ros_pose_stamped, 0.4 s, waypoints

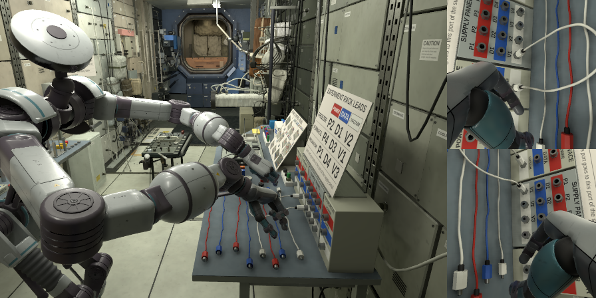R 875 -192 99, 47 -43 -77, 68 73 0, 19, tips 21 31 153, 23 86 155, 8 54 93. L 884 188 91, 44 45 -78, -72 70 0, 18, tips 22 -31 153, 23 -85 154, 9 -54 93. Base. Camera 745 -1047 653, -5 95 -32, 100 5 -1
right_pose: {position: {x: 0.8747, y: -0.1919, z: 0.0993}, orientation: {x: 0.347, y: 0.874, z: -0.123, w: 0.316}}
right_gripper: {position: 0.0188}
right_thumb: {thumb_x: 0.0214, thumb_y: 0.0308, thumb_z: 0.1534}
right_index: {index_x: 0.0227, index_y: 0.0858, index_z: 0.1545}
right_middle: {middle_x: 0.0085, middle_y: 0.0542, middle_z: 0.0929}
left_pose: {position: {x: 0.8837, y: 0.1882, z: 0.0907}, orientation: {x: -0.367, y: 0.868, z: 0.129, w: 0.307}}
left_gripper: {position: 0.0184}
left_thumb: {thumb_x: 0.0215, thumb_y: -0.0310, thumb_z: 0.1531}
left_index: {index_x: 0.0228, index_y: -0.0853, index_z: 0.1544}
left_middle: {middle_x: 0.0086, middle_y: -0.0543, middle_z: 0.0928}
base: {forward: 0.0000, left: 0.0000, turn_left: 0.000}

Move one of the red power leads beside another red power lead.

right_pose: {position: {x: 0.8679, y: -0.2260, z: 0.0784}, orientation: {x: 0.537, y: 0.770, z: -0.196, w: 0.283}}
right_gripper: {position: 0.0185}
right_thumb: {thumb_x: 0.0211, thumb_y: 0.0306, thumb_z: 0.1535}
right_index: {index_x: 0.0220, index_y: 0.0859, index_z: 0.1549}
right_middle: {middle_x: 0.0084, middle_y: 0.0543, middle_z: 0.0931}
left_pose: {position: {x: 0.8675, y: 0.2040, z: 0.0789}, orientation: {x: -0.548, y: 0.765, z: 0.199, w: 0.274}}
left_gripper: {position: 0.0179}
left_thumb: {thumb_x: 0.0214, thumb_y: -0.0312, thumb_z: 0.1531}
left_index: {index_x: 0.0227, index_y: -0.0854, index_z: 0.1544}
left_middle: {middle_x: 0.0086, middle_y: -0.0541, middle_z: 0.0927}
